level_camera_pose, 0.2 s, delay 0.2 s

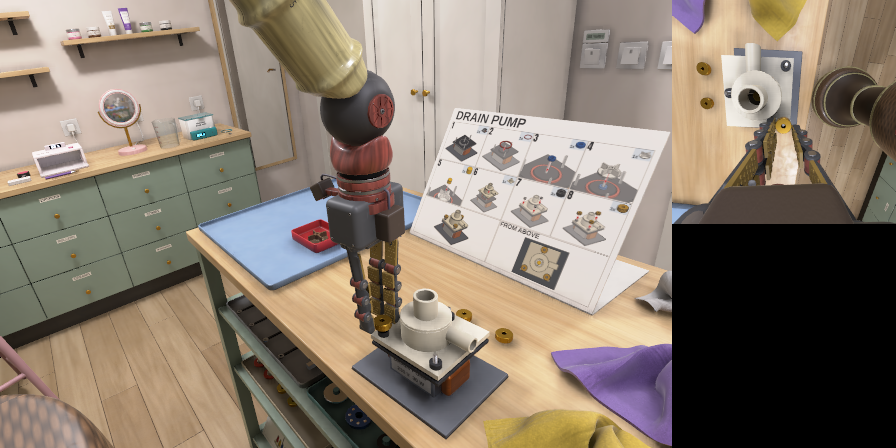R 16 365 490, 1 100 1, -70 1 -71, 25. Camera 466, -4 42 91, 99 11 0
R504591373501600501430501429025

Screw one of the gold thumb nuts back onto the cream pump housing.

R503591371500600501490501400037
